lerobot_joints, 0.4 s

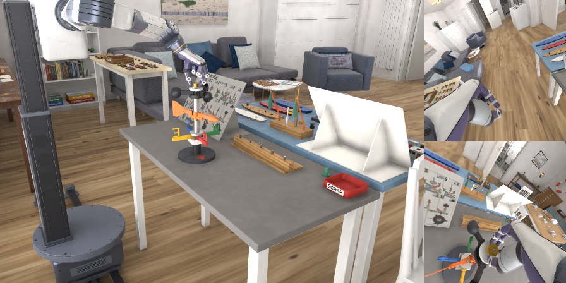R joints 52 97 -66 124 50 -59 71, 440 -469 318, 0 0 -100, 88 -47 0, 22, tips 15 28 124, 24 65 125, 6 64 125, -10 43 56, -22 42 51. L joints 49 102 -26 128 85 -75 57, 418 402 513, 5 -13 -99, -94 -35 0, 0, tips 15 -38 125, 16 -56 126, 6 -44 74, -10 -40 66, -22 -39 59. Torso joints 810. Base. Camera -224 -1683 598, 49 80 -36, 85 -52 0
{"right_j1.pos": 52.2, "right_j2.pos": 96.6, "right_j3.pos": -66.2, "right_j4.pos": 123.8, "right_j5.pos": 49.6, "right_j6.pos": -59.3, "right_j7.pos": 70.8, "right_grip.pos": 23, "right_thumb_x.pos": 15.1, "right_thumb_y.pos": 27.9, "right_thumb_z.pos": 124.2, "right_index_x.pos": 24.0, "right_index_y.pos": 65.2, "right_index_z.pos": 125.3, "right_middle_x.pos": 5.9, "right_middle_y.pos": 64.2, "right_middle_z.pos": 125.4, "right_ring_x.pos": -9.8, "right_ring_y.pos": 43.1, "right_ring_z.pos": 55.7, "right_little_x.pos": -22.0, "right_little_y.pos": 41.7, "right_little_z.pos": 51.2, "left_j1.pos": 49.0, "left_j2.pos": 101.6, "left_j3.pos": -26.0, "left_j4.pos": 128.1, "left_j5.pos": 85.3, "left_j6.pos": -75.3, "left_j7.pos": 56.7, "left_grip.pos": 0, "left_thumb_x.pos": 15.1, "left_thumb_y.pos": -38.3, "left_thumb_z.pos": 124.6, "left_index_x.pos": 16.0, "left_index_y.pos": -55.7, "left_index_z.pos": 125.8, "left_middle_x.pos": 6.3, "left_middle_y.pos": -43.5, "left_middle_z.pos": 74.4, "left_ring_x.pos": -9.7, "left_ring_y.pos": -40.4, "left_ring_z.pos": 66.2, "left_little_x.pos": -21.6, "left_little_y.pos": -39.4, "left_little_z.pos": 59.0, "t1.pos": 809.8, "forward.pos": 0.0, "left.pos": 0.0, "turn_left.pos": 0.0}

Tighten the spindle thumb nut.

{"right_j1.pos": 50.9, "right_j2.pos": 99.3, "right_j3.pos": -66.3, "right_j4.pos": 121.3, "right_j5.pos": 57.2, "right_j6.pos": -47.7, "right_j7.pos": 53.4, "right_grip.pos": 30, "right_thumb_x.pos": 15.0, "right_thumb_y.pos": 23.1, "right_thumb_z.pos": 124.4, "right_index_x.pos": 24.1, "right_index_y.pos": 69.7, "right_index_z.pos": 125.9, "right_middle_x.pos": 5.9, "right_middle_y.pos": 68.5, "right_middle_z.pos": 125.2, "right_ring_x.pos": -9.9, "right_ring_y.pos": 43.3, "right_ring_z.pos": 55.3, "right_little_x.pos": -21.3, "right_little_y.pos": 40.8, "right_little_z.pos": 51.9, "left_j1.pos": 49.0, "left_j2.pos": 101.6, "left_j3.pos": -26.0, "left_j4.pos": 128.1, "left_j5.pos": 85.3, "left_j6.pos": -75.3, "left_j7.pos": 56.8, "left_grip.pos": 0, "left_thumb_x.pos": 14.5, "left_thumb_y.pos": -38.6, "left_thumb_z.pos": 124.4, "left_index_x.pos": 15.8, "left_index_y.pos": -55.8, "left_index_z.pos": 125.8, "left_middle_x.pos": 6.3, "left_middle_y.pos": -43.6, "left_middle_z.pos": 74.6, "left_ring_x.pos": -9.7, "left_ring_y.pos": -40.8, "left_ring_z.pos": 65.5, "left_little_x.pos": -21.3, "left_little_y.pos": -39.3, "left_little_z.pos": 59.3, "t1.pos": 809.8, "forward.pos": 0.0, "left.pos": -0.2, "turn_left.pos": 0.0}
